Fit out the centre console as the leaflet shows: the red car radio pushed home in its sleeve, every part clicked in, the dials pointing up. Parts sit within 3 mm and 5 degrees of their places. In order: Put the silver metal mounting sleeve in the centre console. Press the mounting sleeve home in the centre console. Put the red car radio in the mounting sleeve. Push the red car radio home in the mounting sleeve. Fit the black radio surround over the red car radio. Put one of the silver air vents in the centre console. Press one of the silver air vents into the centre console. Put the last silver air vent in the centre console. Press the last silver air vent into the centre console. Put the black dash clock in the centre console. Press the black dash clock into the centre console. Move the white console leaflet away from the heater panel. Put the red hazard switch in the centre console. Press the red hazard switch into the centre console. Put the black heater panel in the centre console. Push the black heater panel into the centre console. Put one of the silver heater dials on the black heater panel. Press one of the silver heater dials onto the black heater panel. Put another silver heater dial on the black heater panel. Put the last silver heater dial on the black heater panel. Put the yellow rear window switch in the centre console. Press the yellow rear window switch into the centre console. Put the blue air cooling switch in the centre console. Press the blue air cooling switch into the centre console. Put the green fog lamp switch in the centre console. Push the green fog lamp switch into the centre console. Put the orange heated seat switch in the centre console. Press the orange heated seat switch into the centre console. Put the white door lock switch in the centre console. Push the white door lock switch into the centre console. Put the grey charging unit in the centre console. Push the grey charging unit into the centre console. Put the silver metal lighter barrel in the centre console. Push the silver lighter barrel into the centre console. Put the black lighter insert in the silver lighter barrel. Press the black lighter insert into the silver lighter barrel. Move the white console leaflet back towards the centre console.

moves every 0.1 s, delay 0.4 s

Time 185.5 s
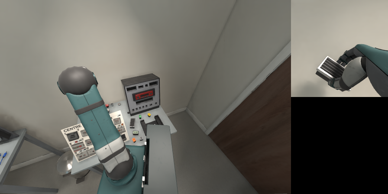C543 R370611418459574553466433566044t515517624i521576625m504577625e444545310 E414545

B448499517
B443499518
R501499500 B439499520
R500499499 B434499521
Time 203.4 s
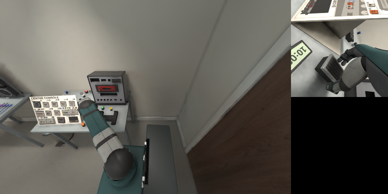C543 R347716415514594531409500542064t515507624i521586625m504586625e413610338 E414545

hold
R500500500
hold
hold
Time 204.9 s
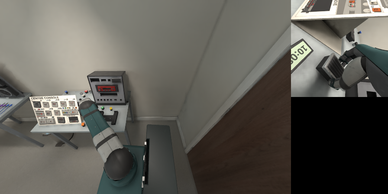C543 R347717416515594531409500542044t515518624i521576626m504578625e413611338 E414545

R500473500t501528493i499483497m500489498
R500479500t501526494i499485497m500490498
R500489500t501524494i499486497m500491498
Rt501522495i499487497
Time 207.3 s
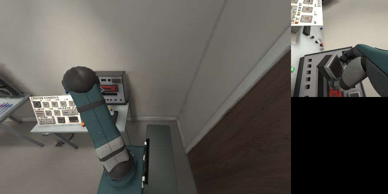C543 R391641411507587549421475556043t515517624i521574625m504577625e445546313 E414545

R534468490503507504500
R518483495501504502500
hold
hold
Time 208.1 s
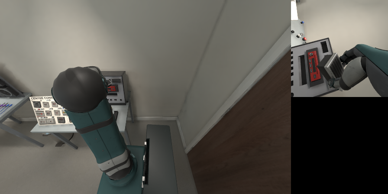C543 R414617404506583555434463565043t515517624i521574625m504577625e462535290 E414545

R501499500
hold
hold
Rt501524495i500488498m501491498
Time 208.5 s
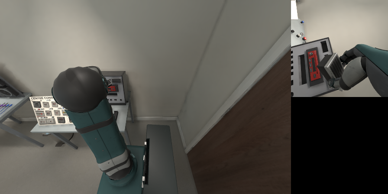C543 R414617404507583555434463565043t515517624i521574625m504577625e462535290 E414545

hold
B504500500
B510500499
B517500498
Rt501523495i499488498 B525500497
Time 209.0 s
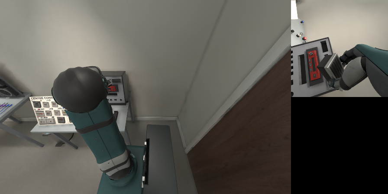C543 R415616404507583555434463565043t515517624i521574625m504577625e462535290 E414545

B532500497
B538500496
B544500495
Rt502522496 B550500494
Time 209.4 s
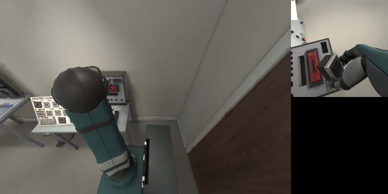C543 R414616404507583555434463565043t515517624i522574625m505577625e461535290 E414545

Rm500491498 B556500494
B561500494
B564500493
B567499492
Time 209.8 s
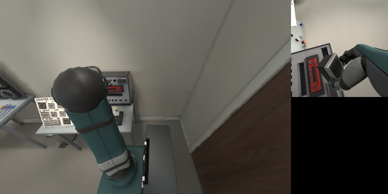C543 R414616404507583555434463565043t515517624i522574625m505577625e461535290 E414545

B571499492
B573500494
B574500494
B574499492
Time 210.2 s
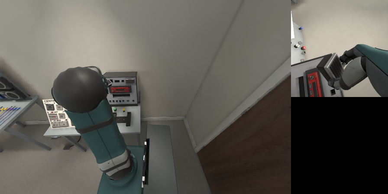C543 R415616404507583555434463565043t515517625i522574625m504577625e462535290 E414545

B574499492
B573499494
B572500494
B570500493
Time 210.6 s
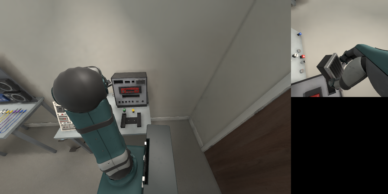C543 R415616404507583555434463565043t515517625i522574625m504577625e462535290 E414545

B566499493
B562499493
B557500495
B552500496
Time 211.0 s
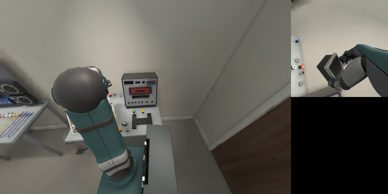C543 R415616404507583555434463565043t515517625i522574625m504577625e462535290 E414545

B547500495
B542500495
B535500496
B528500497
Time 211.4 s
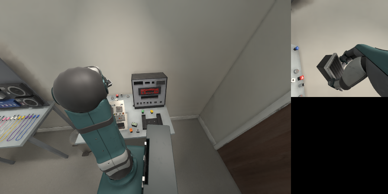C543 R415616404507583555434463565043t515517625i522574625m504577625e462535290 E414545

B521500498
B514500499
hold
hold
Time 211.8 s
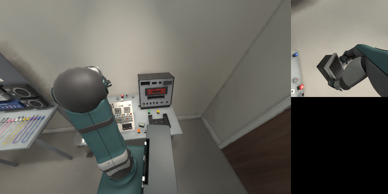C543 R415617404507583555434463565043t515517625i522574625m504577625e462535290 E414545

hold
hold
hold
R521510509506505502500
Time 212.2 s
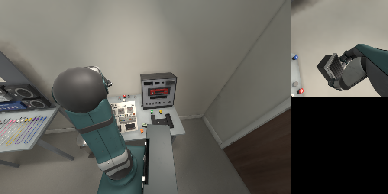C543 R415617404507583555434463565043t515517625i522574625m504577625e462535290 E414545

R543519517512509505500
R553522520515512506500
R554519518516512506500
R556518514516513507500
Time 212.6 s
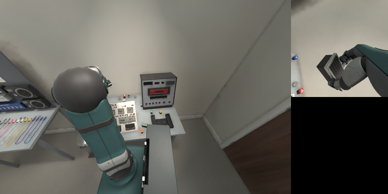C543 R415616404507583555434463565043t515517625i522574625m504577625e462535290 E414545

R558516512515513508500
R560513510514513509500
R562510509514514509500
R562509506514513510500
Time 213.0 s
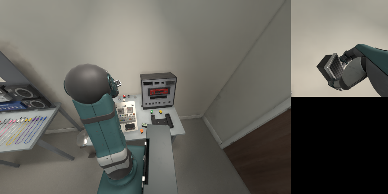C543 R434624412510572569448445565043t515517625i522574625m504577625e462537299 E414545

R562509505513513511500
R562510506513512511500
R560512508514511510500
R557515512514510507500
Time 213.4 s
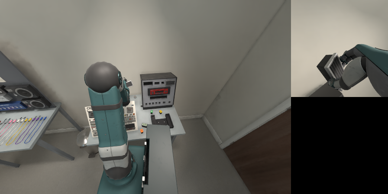C543 R458629417515558580468427560043t515517625i522574625m504577625e466542312 E414545

R552518515513509504500
R541518514511507501500
R530516512509505499500
R518513511506503499500
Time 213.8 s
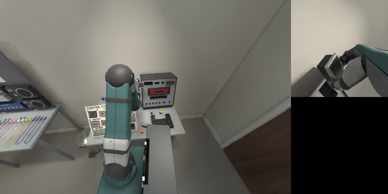C543 R482632420521545587490413548043t515517625i522574625m504577625e474551326 E414545

R509510511503501499500
R503506510
R501503508
R500502506
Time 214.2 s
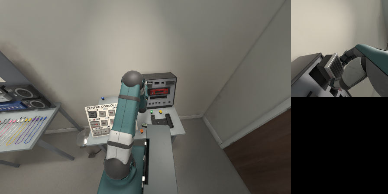C543 R499639426528532591497406534043t515517625i522574625m504577625e483565339 E414545

R500501504
hold
R499500500
hold
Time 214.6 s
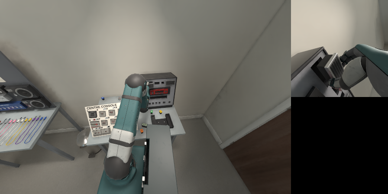C543 R502642431530529591496405531043t515517625i522574625m504577625e484570343 E414545

R500500500
hold
hold
hold
R499500500
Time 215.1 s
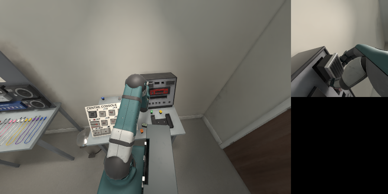C543 R502642432529529591496405531043t515517625i522574625m504577625e484571343 E414545

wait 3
R503495491501501501500
R506490483
R509489481500502502500
R511491485499502501500
R508496489499503498500
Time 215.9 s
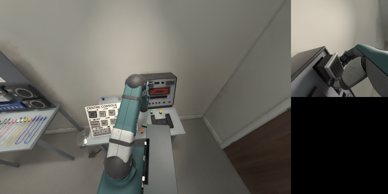C543 R502642431529529591496405531043t515517625i522574625m504577625e484571343 E414545

R504498491500502497500
R502499494500501498500
R501499498500501499500
R501500500
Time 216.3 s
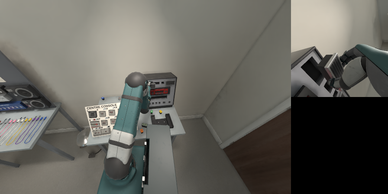C543 R505638424531529590498405532043t515517625i522574625m504577625e485566339 E414545

hold
B500500499
B502500490
B506500475
R500500500 B510500457
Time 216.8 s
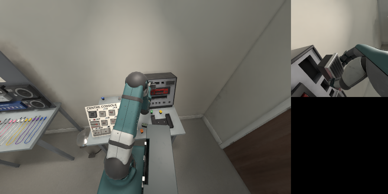C543 R506638422534529590496405532043t515517625i522574625m504577625e486565338 E414545

Rt502522495i499489498 B512499444
R501500499 B514499435
B515499432
B514499435
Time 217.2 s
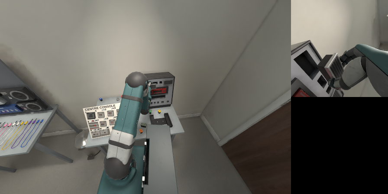C543 R506638422534529590496405532043t515517625i522574625m504577625e485565338 E414545

B512499443
B510500456
R500500500 B507500472
hold
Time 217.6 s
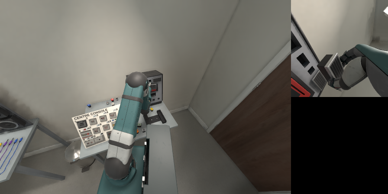C543 R507638422534529590496405532043t516517624i521574625m504577625e485565338 E414545

R499500500
hold
hold
R482503505502497500500
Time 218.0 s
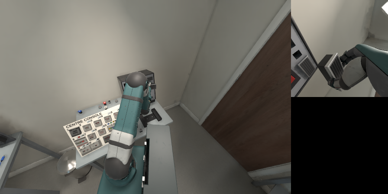C543 R507638422534529590496405532043t516517624i521574625m504577625e486565338 E414545

R465505508503493499500
R456504506502492498500
R454500501500492497500
R453497497498492497500t500523495m500491497
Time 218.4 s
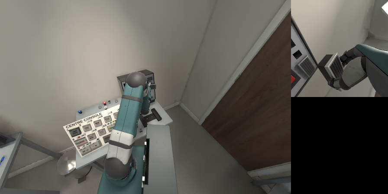C543 R506638423534528590496405531043t516517624i521574625m504577625e486565339 E414545

R452496497498492497500
R453499500498491498500
R454501504499491500500
R460503506500491502500t501524495i500487498
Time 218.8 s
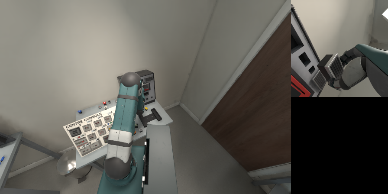C543 R487639424524526593490405529043t516517624i521574625m504577625e479567342 E414545

R467504506500493503500
R477504508500495503500
R484504509500496503500
R490503508
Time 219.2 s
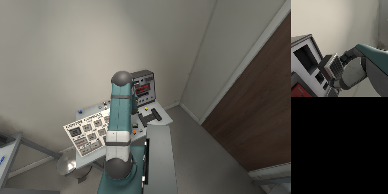C543 R468639425513528595485406530043t515517624i521574625m504577625e470565341 E414545

R494502507500499500500t501523495i499488498m500491498
R497501505
R498501503
R499501502
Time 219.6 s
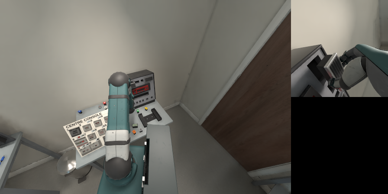C543 R459641428505528596487405529043t515517624i522574626m504577625e465568343 E414545

R499500501t500522495
hold
hold
R500501500502499501500
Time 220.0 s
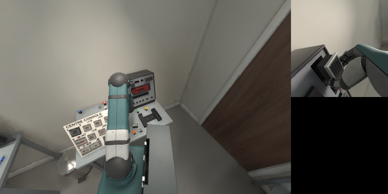C543 R458642430505528596486405528043t515517624i521574626m504577625e465569344 E414545

R499502500503499503500
R499503501504499503500
R499503500504499503500
R499502500504499503500
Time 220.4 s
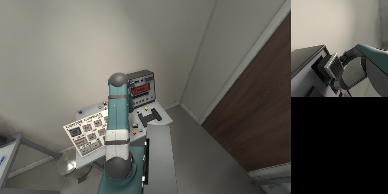C543 R458642431504528596486405528043t515517624i521574626m504577625e465569344 E414545

R499503500504499503500
R498502501503499502500
R498502502502499501500
R498501503
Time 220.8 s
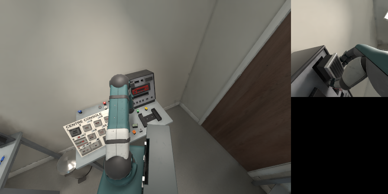C543 R457643431502523597490403523043t515517624i521574626m504577625e465573346 E414545

R498501503
R498501503
R499501503
R500501503
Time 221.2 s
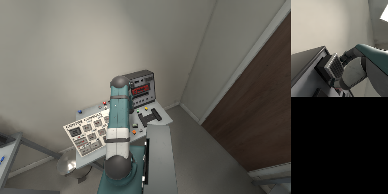C543 R456643431500519598492402519043t515517624i521574626m504577625e464576348 E414545

R502502502
R502502501499501500500
R502501501
R501500501498501499500
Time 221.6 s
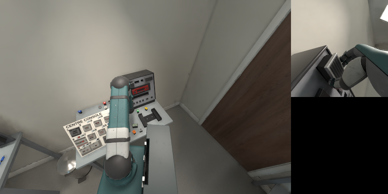C543 R456644433499519598492402519043t515517624i521574626m504577625e464577349 E414545

R500500501497501498500
R499500502496501498500
R499500502496500498500
R499499502497500498500
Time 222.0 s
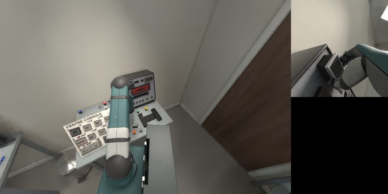C543 R457645434500520598492402520043t515517624i521574626m504577625e464577349 E414545

R498499502497500498500
R497499503497500498500
R496499503497500498500
hold
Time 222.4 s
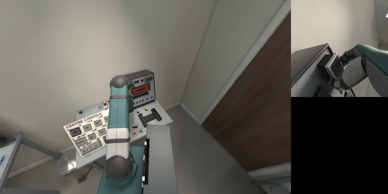C543 R456644434501524597489404524043t515518624i521574626m504577625e464575348 E414545

hold
R499500500
hold
hold
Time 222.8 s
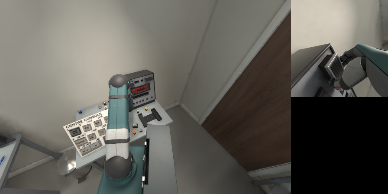C543 R455644435502528596487405528043t515517624i521574626m504577625e464573346 E414545

hold
hold
R498500500
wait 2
R499500499
hold
R498500501
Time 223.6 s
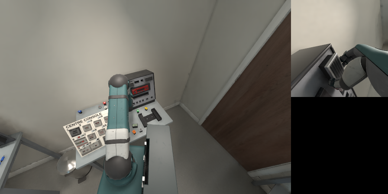C543 R455644435502528596486405529043t515517624i521574626m504577625e463573346 E414545

R497501503500499501500
R497502503
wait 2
Rt501516497i499491498m501493499
Rt500505500i500497500m500498500
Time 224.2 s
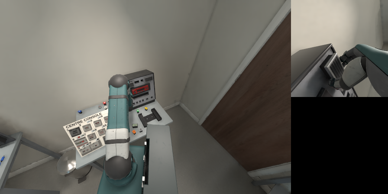C543 R454645436501528596487405528043t515518624i521574626m504577625e463573346 E414545

Rt500499500i500501500m500501500
Rt500497500i500503500m500503500
Rt500495500i500505500m500505500
Rt501491500i500510500m500509500
Rt501493500i500508500m500506500
Rt501497500i500506499m501502500
R501499500i500502499
R504497494500501500500
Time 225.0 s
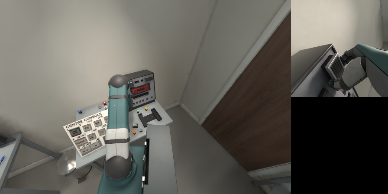C543 R454645436501529596487405528050t514514624i521578626m503581625e463573346 E414545

R507495487m500499500
R508495483
R507496485500501501500i500499500
R504498491
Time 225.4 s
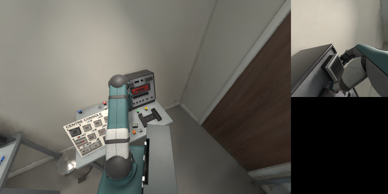C543 R454645436501529596487405528061t515509624i521584625m504586625e463573346 E414545

hold
R501500499
hold
Rt500506500i500493500m500494500
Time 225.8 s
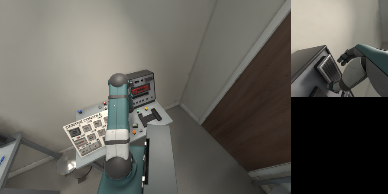C543 R457643430502528596488405529062t515509624i521586625m504585626e464570344 E414545

Rt500512500i500487500m500488500
R501499501i500488500m500488500
R502499501t500511500i500488500m500487500
R502500501t500510500i500489500m500487500
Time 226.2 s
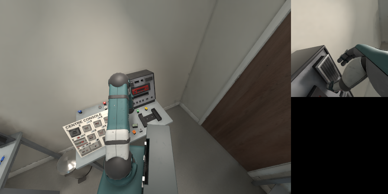C543 R457643429503529596488405529061t515509624i521585625m504585626e465570344 E414545

R500501503t500510500i500490500m500492500
R498502506t500506500i500495500m500494500
R497502507t500504500i500497500
R497502507t500502499m500498499
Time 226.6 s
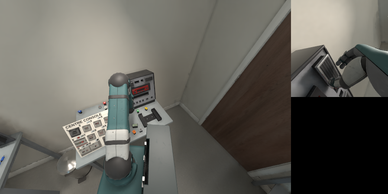C543 R458642429503529596489405529036t515520625i521571625m504572626e465570344 E414545

R497502507t501511497i500493498m500496498
R496501507500500499500t500504499i500498499m500498499
R496501507t500508498i500495498m500497499
R497502506500499500500t501510497i500494498m500497499
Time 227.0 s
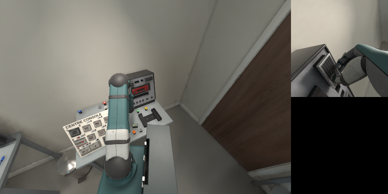C543 R457643431503528596488405529018t515529625i521562625m504562626e465571345 E414545

R497502505t499496501i500503501m500502501
R497502504i500506502
R497502504i500508503
R497502505i501509503
